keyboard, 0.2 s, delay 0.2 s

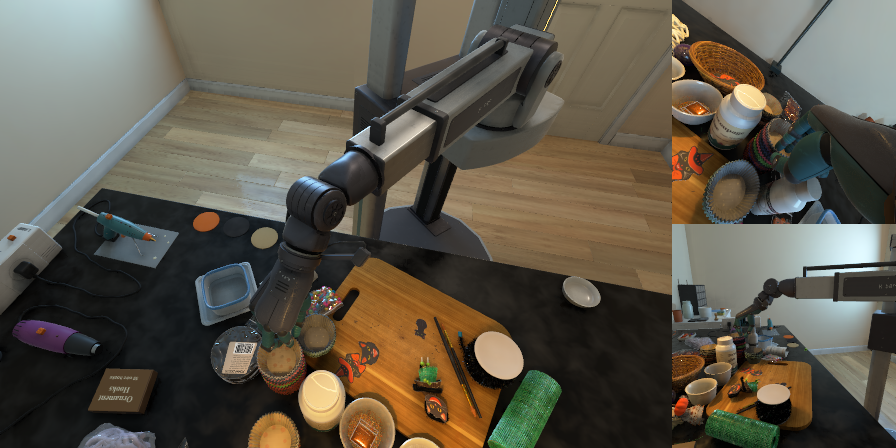R -75 540 205, -3 100 -8, -48 -8 -87, 8, tips 19 40 121, 21 59 122, 5 67 123, -9 31 78, -18 32 70. Camera 671, 0 77 63, 100 0 0

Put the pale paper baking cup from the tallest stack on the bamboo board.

> x6 index 0 -1 0
